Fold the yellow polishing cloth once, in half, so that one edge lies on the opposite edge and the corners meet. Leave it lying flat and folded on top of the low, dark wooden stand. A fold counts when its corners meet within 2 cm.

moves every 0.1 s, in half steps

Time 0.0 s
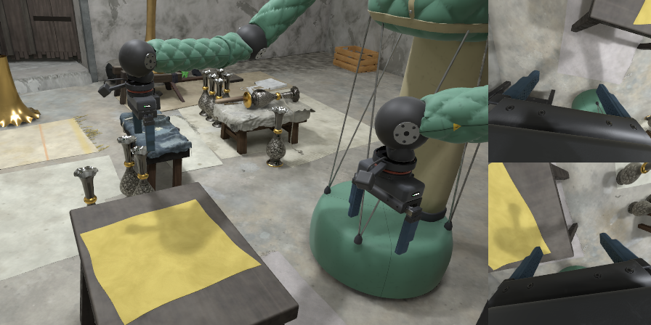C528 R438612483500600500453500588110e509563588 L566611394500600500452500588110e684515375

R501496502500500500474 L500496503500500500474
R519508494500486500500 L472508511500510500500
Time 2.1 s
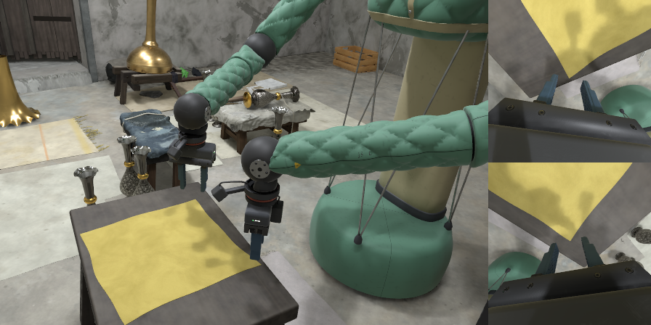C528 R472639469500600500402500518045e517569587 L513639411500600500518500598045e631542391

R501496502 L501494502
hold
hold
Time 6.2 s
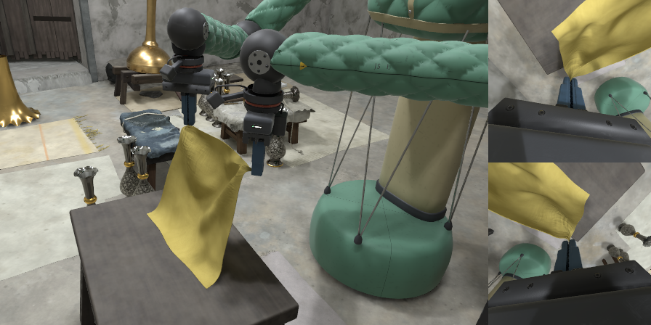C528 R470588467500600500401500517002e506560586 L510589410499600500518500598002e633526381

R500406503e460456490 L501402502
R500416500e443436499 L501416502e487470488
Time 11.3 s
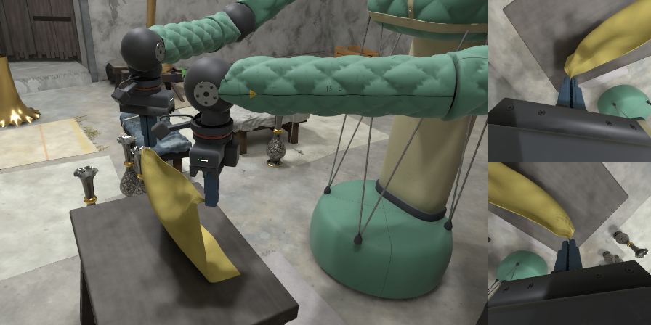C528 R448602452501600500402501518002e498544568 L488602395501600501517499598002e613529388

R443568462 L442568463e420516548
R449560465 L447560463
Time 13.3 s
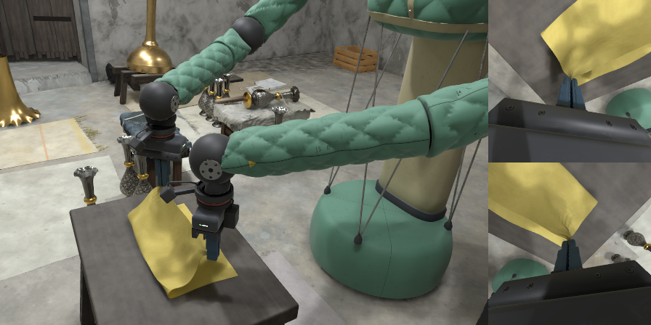C528 R456631458500600500403500524002e506556573 L491634398500600500524500597002e613541396

R541552526 L546548526e518522508
R532550522 L538540523
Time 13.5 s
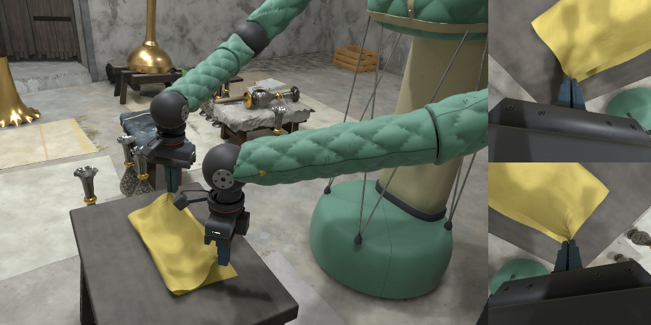C528 R460636461500600500403500524002e508559577 L496640400500600500524500597002e617543396

R525548520 L530534516
R520542517 L525526513
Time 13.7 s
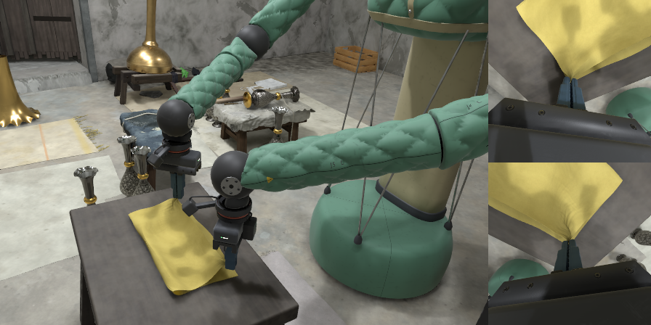C528 R463642463500600500403500524002e510562578 L500644402500600500524500597002e619544396

R513528510 L516518510
R508520506 L510512505
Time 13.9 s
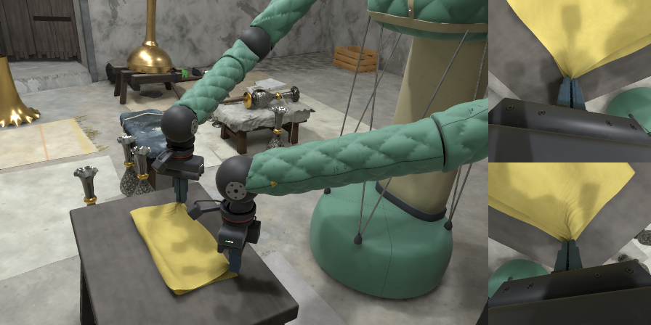C528 R465646464500600500403500524002e512563579 L502646403500600500524500597002e620545397

R503508503 L503504503
hold
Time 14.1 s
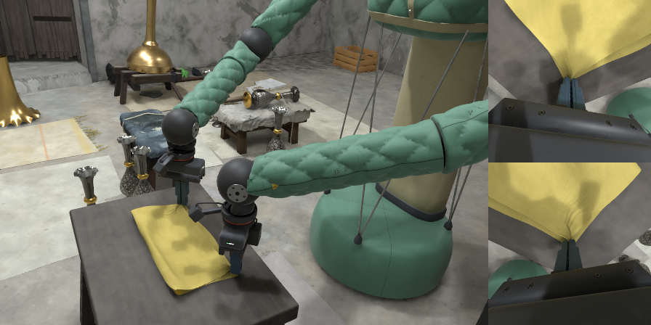C528 R465647464500600500403500524002e512564579 L502647403500600500524500597002e620546397

R501496502
hold
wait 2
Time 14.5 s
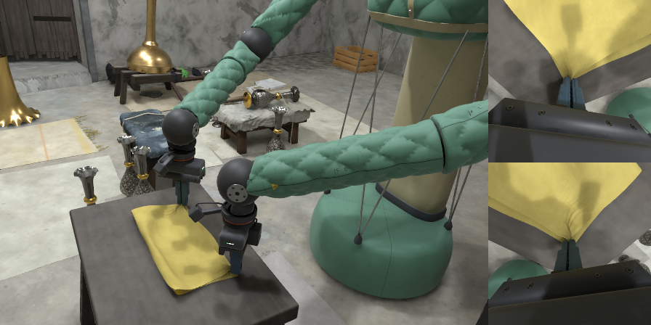C528 R465647464500600500403500524002e512564579 L502647403500600500524500597002e620546397

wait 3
R500496500500500500528 L501496502500500500528
hold
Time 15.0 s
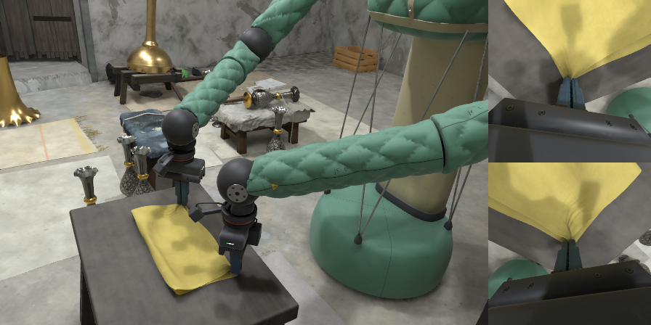C528 R465647464500600500403500524002e512564579 L502647403500600500524500597007e620546397

R501496502
hold
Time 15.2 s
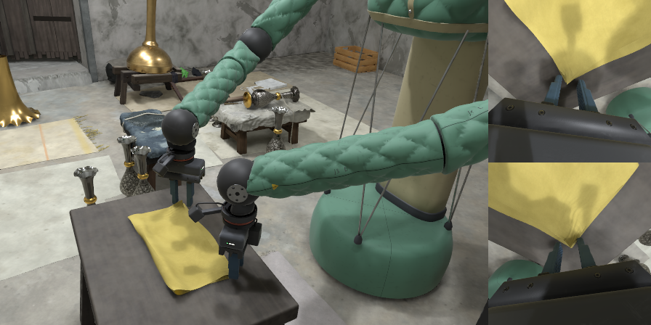C528 R465647464500600500403500524030e512564578 L502647403500600500524500597030e620546397

hold
hold
R501490502500500500520 L501488502498500501520
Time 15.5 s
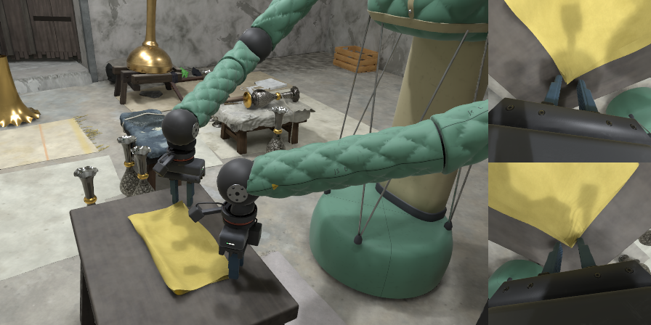C528 R465647464500600500403500524030e512564579 L502647403500600500524500597030e620546397

R501472502 L501470502
R501448502 L501448502
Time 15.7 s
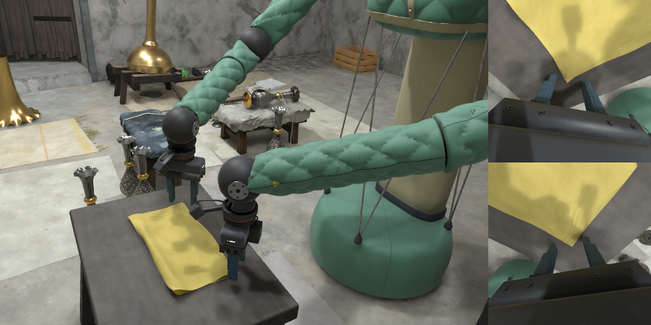C528 R465645464500600500403500524050e512563579 L502645403499600500524500597050e621545396

R504424505e479484510 L504426505
R508406506e475480517 L507406508
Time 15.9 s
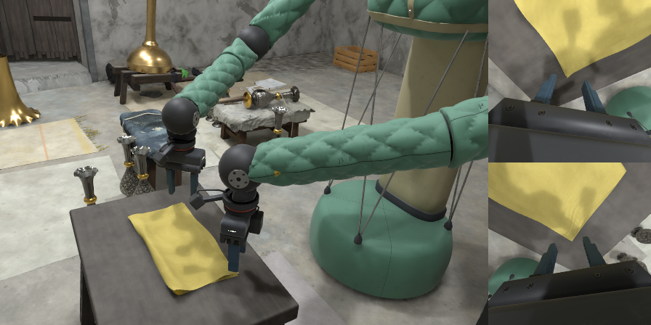C528 R466638464500600500403500524050e510562582 L502638404499600500524500597050e623542394

R512396511 L512394508
R516400513 L516398513e509466474
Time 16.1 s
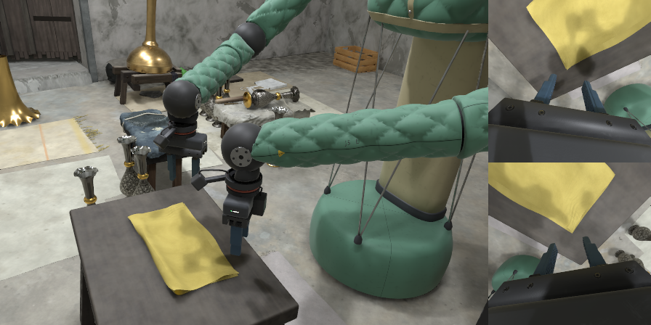C528 R467627465500600500403500524050e507560585 L503627404499600499524501597050e625539390

R516410513 L516410513e507468478
R513434510 L513436510
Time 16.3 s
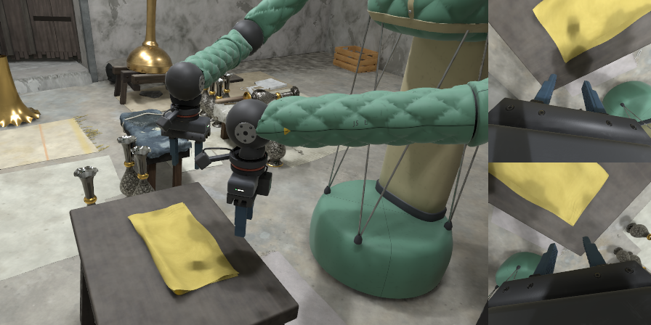C528 R468618466500600500403500524050e505559588 L505618405499600499524501597050e628535387

R508464506 L508464506
R503490503
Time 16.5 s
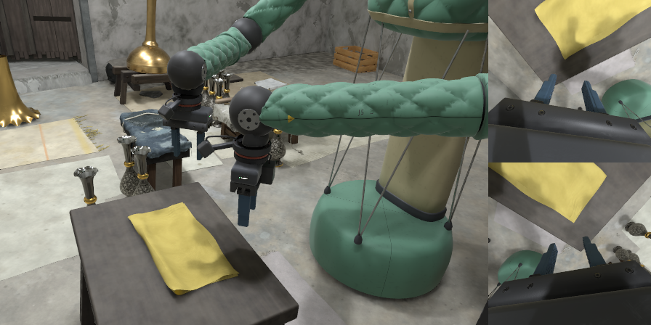C528 R469613467500600500403500524050e504558589 L506614406499600500524501597050e629533386

hold
hold
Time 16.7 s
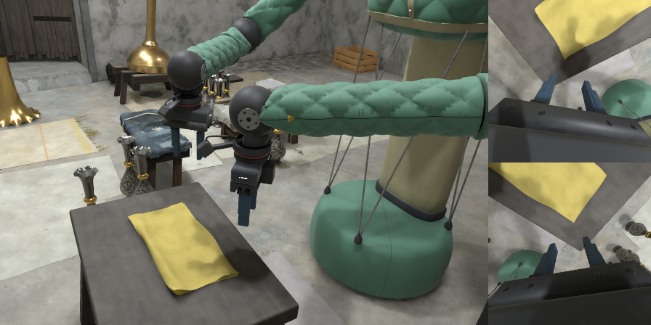C528 R469613467500600500403500524050e504558589 L506614406499600500524500597050e629533386

hold
hold
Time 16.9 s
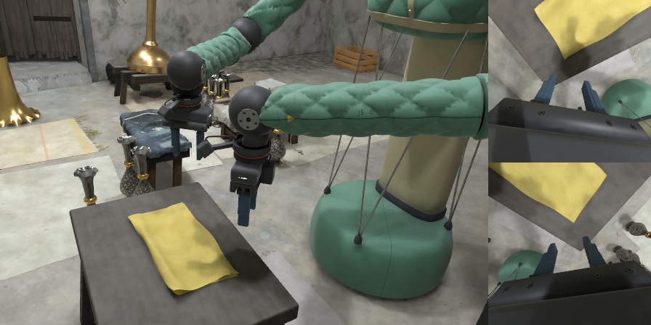C528 R469613467500600500403500524050e504558589 L506614406500600500524500597050e629533386

hold
hold
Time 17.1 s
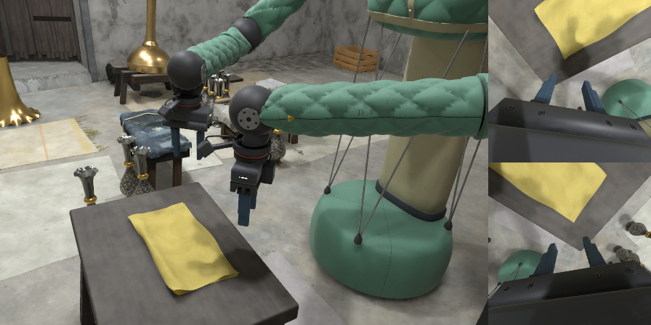C528 R469613467500600500403500524050e504558589 L506614406499600500524500597050e629533386

hold
hold
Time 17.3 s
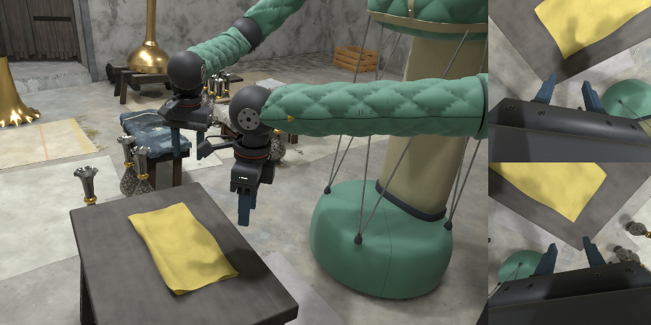C528 R469613467500600500403500524050e504558589 L506614406499600500524500597050e629533386

hold
hold
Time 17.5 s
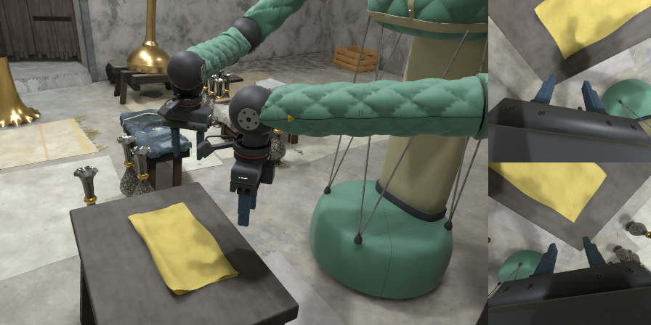C528 R469613467500600500403500524050e504558589 L506614406499600500524500597050e629533386

done
